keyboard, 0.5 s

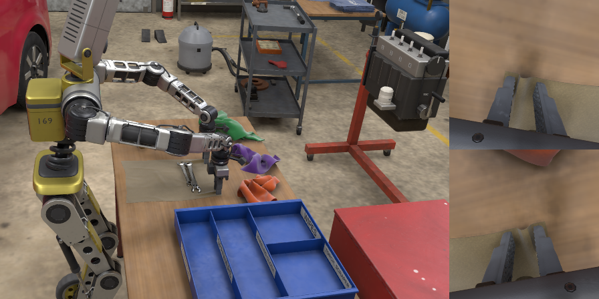R 56 1117 1679, 0 100 0, 23 0 -97, 24. L 2 1117 1901, 0 100 0, 23 0 -97, 24. Base. Camera 1130, 4 49 87, 100 -7 0

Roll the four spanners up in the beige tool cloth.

R> a2 w7 x17 L> d2 s8 x16
